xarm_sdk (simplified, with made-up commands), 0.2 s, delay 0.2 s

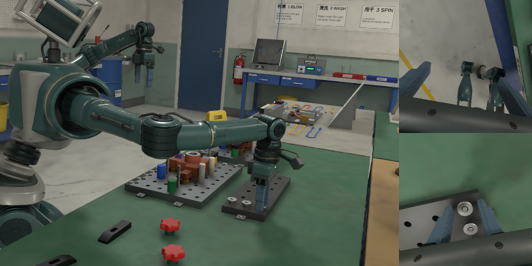R 444 -540 41, 0 0 -100, -82 -57 0, 40. L 425 225 263, 0 0 -100, 0 -100 0, 110. Base. Camera -242 -1299 467, 51 82 -24, 85 -52 7
right.set_servo_cartesian([444.2, -540.1, 41.3, 179.9, 0.3, -55.1])
right.set_gripper_position(308)
left.set_servo_cartesian([424.6, 225.4, 263.5, 180.0, 0.0, 0.0])
left.set_gripper_position(850)
base.move(0.0, 0.0, 0.0)

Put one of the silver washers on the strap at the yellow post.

right.set_servo_cartesian([444.2, -539.0, 39.8, 179.9, 0.3, -55.2])
right.set_gripper_position(14)
left.set_servo_cartesian([424.6, 225.3, 263.4, 180.0, 0.0, 0.0])
